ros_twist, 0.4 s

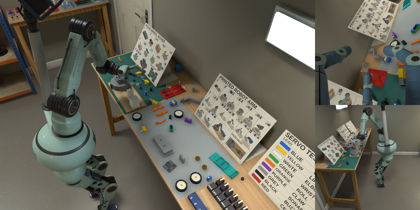R 442 59 1064, 70 -70 -14, -21 -2 -98, 68, tips 0 -42 146, 36 21 147, -36 21 147. Base. Camera -51 -1036 2008, 34 63 -70, 88 -48 -1

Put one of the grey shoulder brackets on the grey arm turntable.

twist: {linear: {x: -0.009, y: -0.262, z: -0.069}, angular: {x: 0.19, y: 0.44, z: -1.15}}
gripper: {position: 0.068}
thumb: {thumb_x: 0.000, thumb_y: 0.000, thumb_z: 0.000}
index: {index_x: 0.000, index_y: 0.000, index_z: 0.000}
middle: {middle_x: 0.000, middle_y: 0.000, middle_z: 0.000}
cmd_vel: {linear: {x: 0.000, y: 0.000}, angular: {z: 0.000}}
